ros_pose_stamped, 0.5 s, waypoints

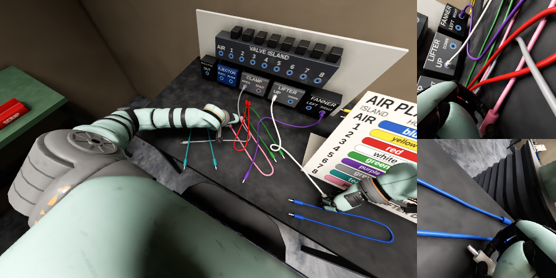R 330 -255 11, 20 18 -96, -86 50 -9, 2, tips 15 28 90, 16 48 92, 5 38 53. L 462 159 1, 25 24 -94, -79 61 -5, 3, tips 15 -27 90, 16 -48 92, 6 -36 56. Base. Head 30 56. Camera 101 35 535, 40 28 -87, 50 -87 -5
right_pose: {position: {x: 0.3305, y: -0.2554, z: 0.0113}, orientation: {x: -0.501, y: 0.855, z: 0.025, w: 0.133}}
right_gripper: {position: 0.0019}
right_thumb: {thumb_x: 0.0153, thumb_y: 0.0285, thumb_z: 0.0900}
right_index: {index_x: 0.0157, index_y: 0.0481, index_z: 0.0920}
right_middle: {middle_x: 0.0053, middle_y: 0.0378, middle_z: 0.0529}
left_pose: {position: {x: 0.4619, y: 0.1587, z: 0.0011}, orientation: {x: -0.436, y: 0.882, z: 0.053, w: 0.168}}
left_gripper: {position: 0.0026}
left_thumb: {thumb_x: 0.0146, thumb_y: -0.0270, thumb_z: 0.0903}
left_index: {index_x: 0.0156, index_y: -0.0481, index_z: 0.0918}
left_middle: {middle_x: 0.0055, middle_y: -0.0363, middle_z: 0.0562}
base: {forward: 0.0000, left: 0.0000, turn_left: 0.000}
head: {pan: 0.522, tilt: 0.977}

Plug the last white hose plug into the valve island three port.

right_pose: {position: {x: 0.3305, y: -0.2552, z: 0.0114}, orientation: {x: -0.501, y: 0.854, z: 0.025, w: 0.133}}
right_gripper: {position: 0.0000}
right_thumb: {thumb_x: 0.0182, thumb_y: 0.0457, thumb_z: 0.0792}
right_index: {index_x: 0.0183, index_y: 0.0329, index_z: 0.0828}
right_middle: {middle_x: 0.0053, middle_y: 0.0379, middle_z: 0.0529}
left_pose: {position: {x: 0.4669, y: 0.1653, z: 0.0031}, orientation: {x: -0.438, y: 0.881, z: 0.054, w: 0.168}}
left_gripper: {position: 0.0000}
left_thumb: {thumb_x: 0.0165, thumb_y: -0.0437, thumb_z: 0.0809}
left_index: {index_x: 0.0186, index_y: -0.0323, index_z: 0.0814}
left_middle: {middle_x: 0.0055, middle_y: -0.0373, middle_z: 0.0528}
